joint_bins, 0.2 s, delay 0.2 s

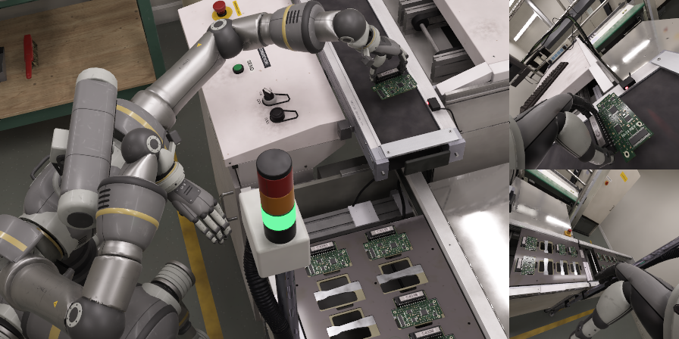R joints 141 16 -64 117 -91 115 -82, 487 34 1197, 0 0 -100, 100 0 0, 81, tips 13 -10 103, 18 89 104, 3 89 105, -11 90 102, -24 88 86. L joints 1 95 41 77 66 -78 42, 579 674 1067, 0 0 -100, -61 -79 0, 61, tips 13 -2 105, 20 -75 105, 5 -76 105, -8 -35 47, -18 -35 43. Torso joints 155. Camera 1089 -614 2405, -37 51 -77, 86 51 -8

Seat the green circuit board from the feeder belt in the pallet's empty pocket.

128 128 128 129 128 128 129 255 128 128 128 128 128 128 128 128 128 128 128 128 128 128 128 119 144 125 141 135 129 155 147 128 128 128 128 128 128 128 128 128 128 128 128 128 128 128 128
